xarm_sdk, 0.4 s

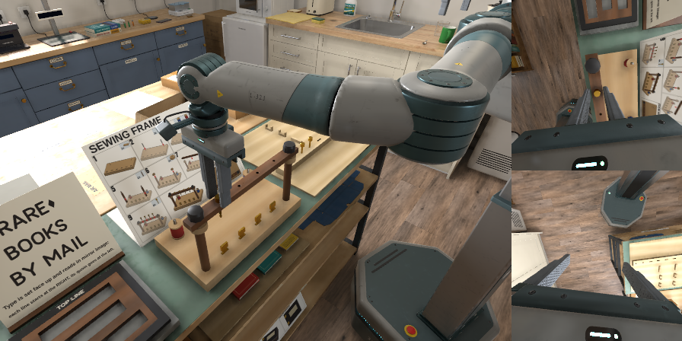R 437 -278 430, 0 0 -100, 0 100 0, 128. L 204 831 226, -1 1 -100, 96 29 -1, 32. Base. Camera -259 1015 679, 67 -41 -62, -53 -85 -2
right.set_servo_cartesian([437.5, -278.1, 430.4, -179.9, -0.1, 180.0])
right.set_gripper_position(850)
left.set_servo_cartesian([204.1, 831.2, 225.7, -179.4, -0.8, 106.8])
left.set_gripper_position(209)
base.move(0.0, 0.0, 0.0)

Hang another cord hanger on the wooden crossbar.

right.set_servo_cartesian([437.3, -278.0, 430.5, -179.9, -0.1, 180.0])
left.set_servo_cartesian([220.0, 803.5, 265.0, -179.4, -0.8, 106.8])
base.move(0.2, -0.1, 0.0)
